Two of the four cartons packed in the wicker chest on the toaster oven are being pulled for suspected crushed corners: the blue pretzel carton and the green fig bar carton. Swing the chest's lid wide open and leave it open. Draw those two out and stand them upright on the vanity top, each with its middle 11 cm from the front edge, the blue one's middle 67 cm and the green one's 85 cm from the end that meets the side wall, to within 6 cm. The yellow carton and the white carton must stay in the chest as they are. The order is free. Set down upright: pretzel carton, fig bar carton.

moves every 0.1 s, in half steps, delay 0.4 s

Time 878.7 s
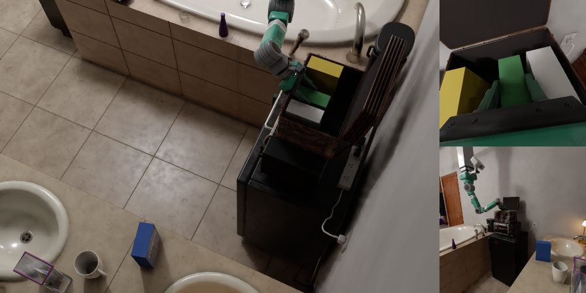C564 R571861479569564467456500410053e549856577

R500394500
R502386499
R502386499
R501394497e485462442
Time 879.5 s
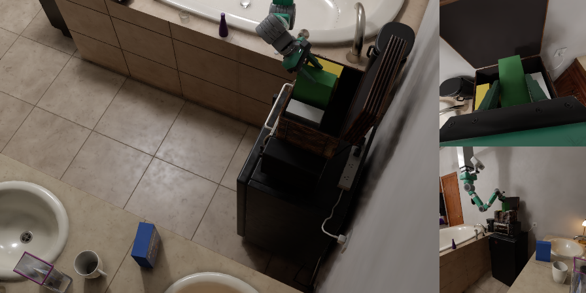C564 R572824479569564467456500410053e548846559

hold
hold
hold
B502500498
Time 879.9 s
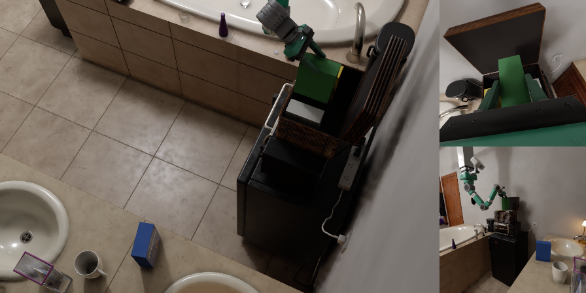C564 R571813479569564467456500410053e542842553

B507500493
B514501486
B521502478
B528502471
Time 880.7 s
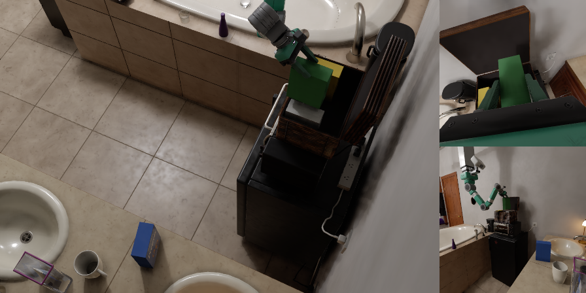C564 R560813471567564462451500413053e534842546

B558512442
B562516439
B565520435
B567524432
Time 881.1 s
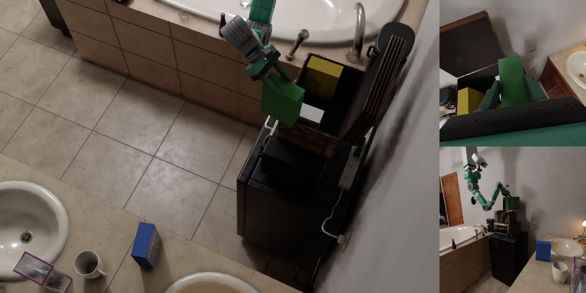C564 R533813452561564453439500421053e518842531

B567528431
B566531431
B565534431
B561537433
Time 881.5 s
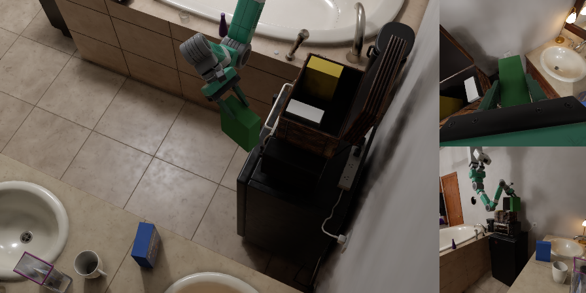C564 R496813430551564443425500433053e497842510

B556538436
B552539437
B546539442
R502500499 B541538446
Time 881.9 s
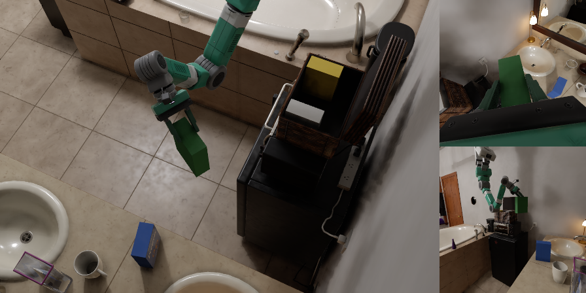C564 R458813411539564434414500450053e475842489

B535534452
B529530457
B523527463
B518523470
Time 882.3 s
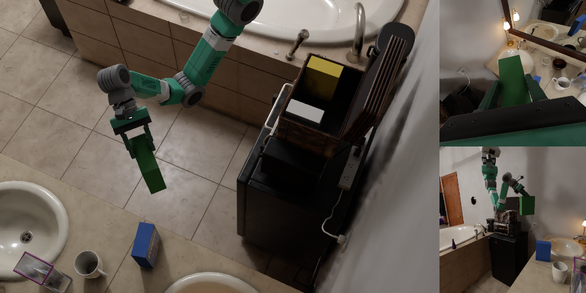C564 R427813399526564428406500466053e457842473

B514518477
B509512485
B504506493
hold
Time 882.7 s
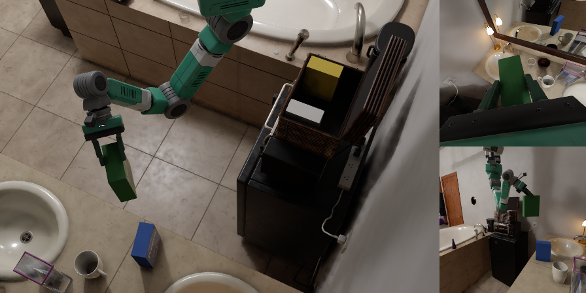C564 R409813394518564425403500476053e447842464

hold
hold
hold
R495516499500502500500e504508514
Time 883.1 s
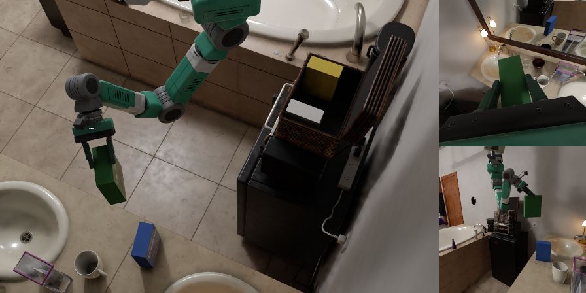C564 R404813393516564425402500479053e444842462

R486538496500506500500e508516525
R475566493500510500500e523524528
R469584490500512500500e535528524
R465600488500514500500
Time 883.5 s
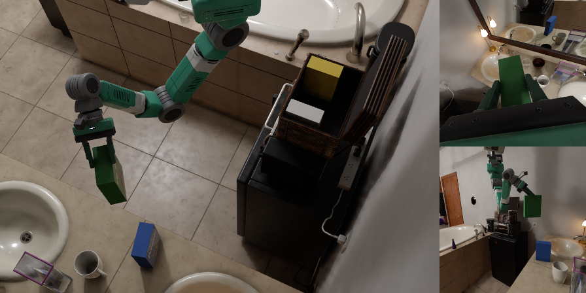C564 R404814393516564425402500479053e445842463

R463606489500516500500
R462610490500516500500
R462610490500516500500
R461610488500516500500
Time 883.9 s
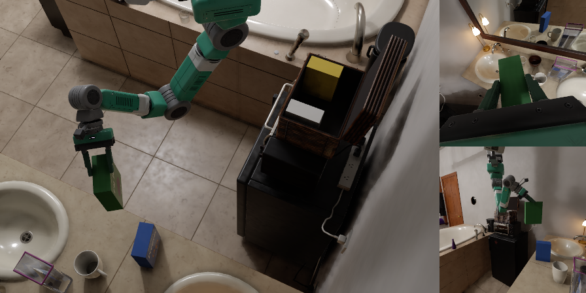C564 R398830391510564424401500487053e451847468

R461610488500516500500
R461608488500516500500
R462608490502516499500
R462610490502516499500
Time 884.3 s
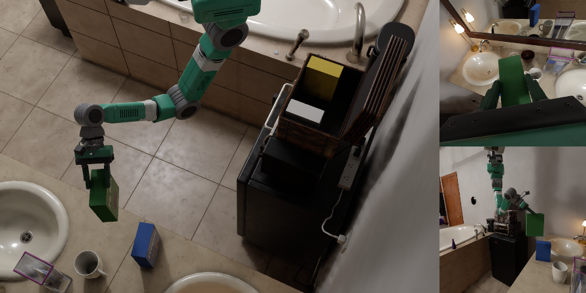C564 R390853388502564423400500498053e458852471

R462610490500516500500
R467610491500514500500
R473610493501512502500
R478612494501510502500
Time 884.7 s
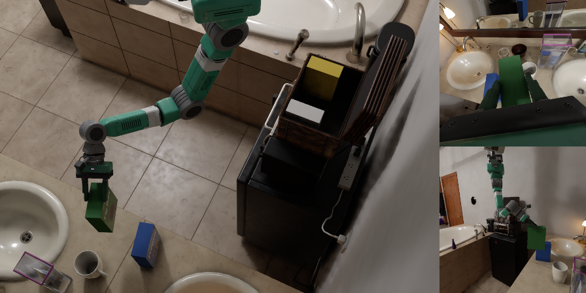C564 R382875386494564424400500508053e461853471

R486608496500508500500
R493592500
R496570500
R497548499
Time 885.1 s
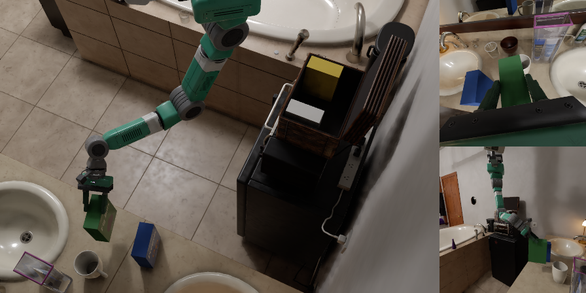C564 R376898384487564424401500516053e459852470

R498532501
R500522500
R500518500
R500512500
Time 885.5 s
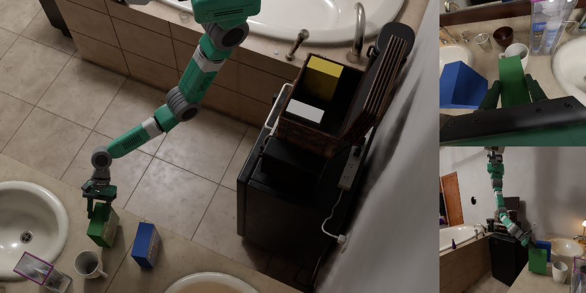C564 R375914384486564424402500518053e456850468

hold
hold
hold
R503506501503500501524
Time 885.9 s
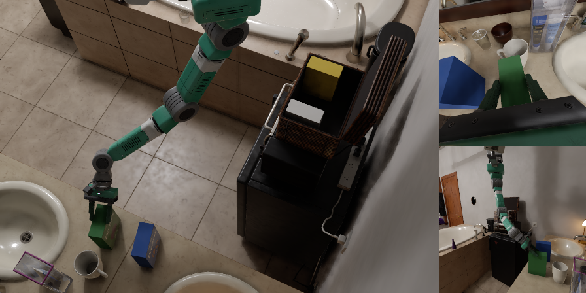C564 R375917384486564424402500518053e455849467

R503504501
hold
R499498498
R500490504
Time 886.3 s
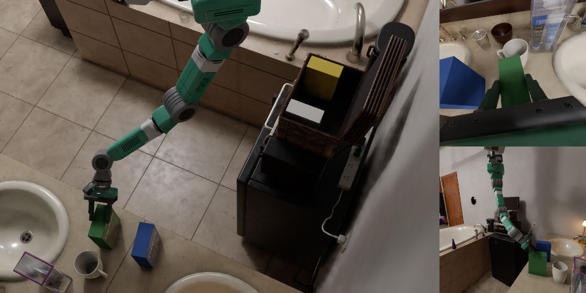C564 R375917384486564425402500518060e455849467

R502474511
R503456521
R506438531
R507428544
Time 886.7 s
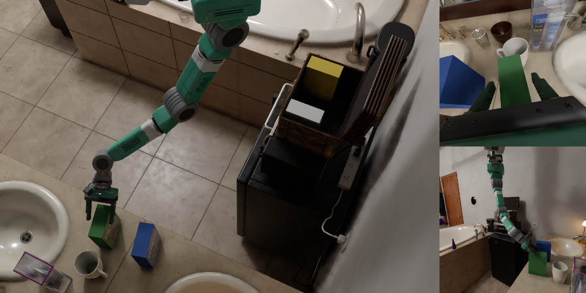C564 R375917384486565425402500518077e455850467

R512424560
R513424574
R513428578
R510442566
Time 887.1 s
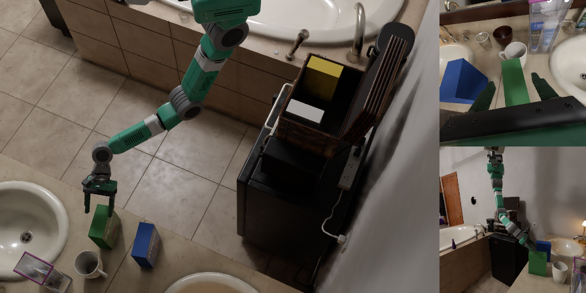C564 R377905390486565425402499518077e462854472

R509456548
R506476527
R502490511
hold
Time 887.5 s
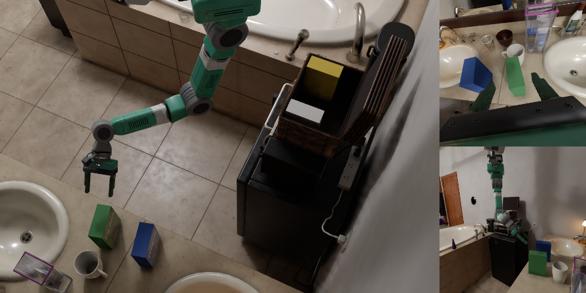C564 R379891405485565425402499519077e469857478

hold
hold
hold
hold
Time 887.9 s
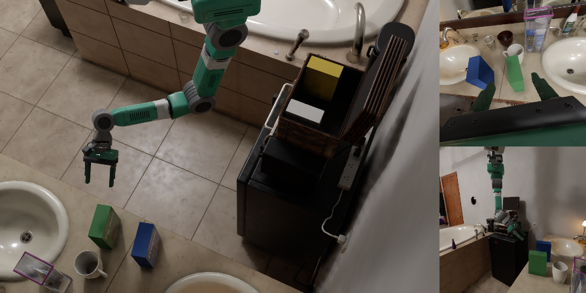C564 R380888408486565425402499518077e470858479

R501500502
hold
hold
hold
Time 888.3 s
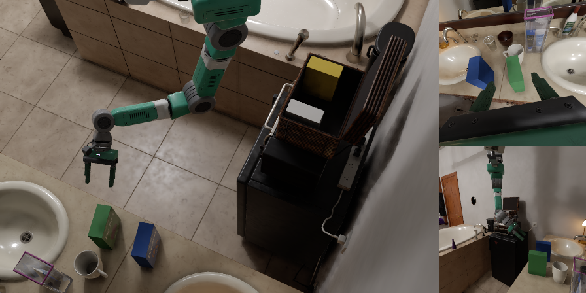C564 R380888408486565425402500518077e470858479

hold
hold
hold
hold
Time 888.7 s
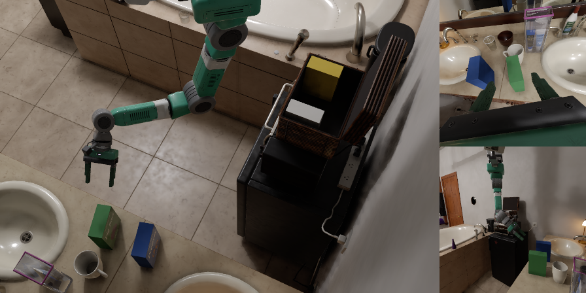C564 R380888409486565425402500518077e470858479

hold
hold
hold
hold
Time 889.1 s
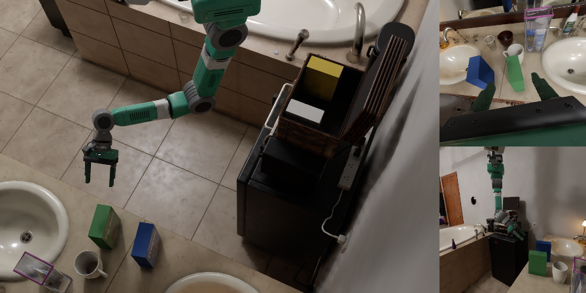C564 R380888409486565425402500518077e470858479

hold
hold
hold
hold
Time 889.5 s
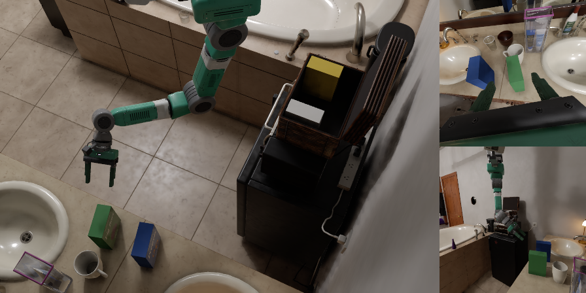C564 R380888409486565425402500518077e470858479

hold
hold
hold
hold
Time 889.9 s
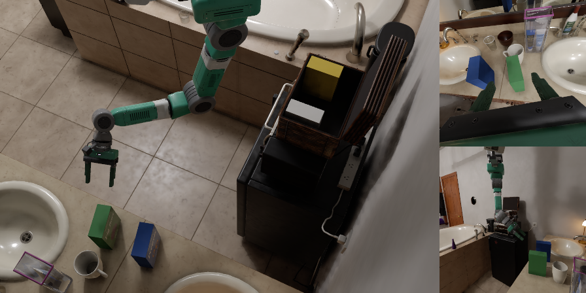C564 R380888409486565425402500518077e470858479

done
